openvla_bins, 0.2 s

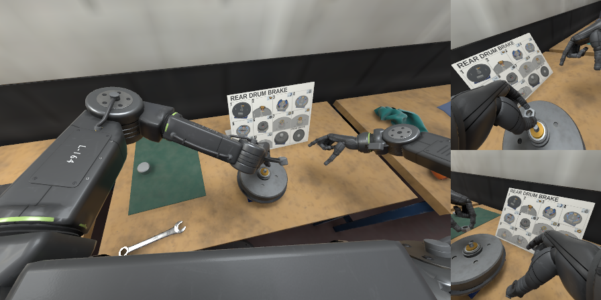R 344 12 555, -52 64 56, -36 -76 54, 51, tips 13 -4 105, 13 82 105, 5 37 63, -8 34 55, -18 32 50. L 154 39 536, 42 59 69, -17 80 -57, 8, tips 14 -25 104, 13 -52 105, 6 -38 52, -8 -36 47, -18 -35 43. Base. Head -3 54. Camera 650, 0 -58 -81

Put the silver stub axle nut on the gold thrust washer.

128 128 128 128 128 128 159 128 128 128 128 128 128 128 128 128 128 128 128 128 128 128 128 133 134 128 128 128 0 128 128 128 128 128 128 128 128 129 128 128 128 128 128 128 128 128 128 128 128
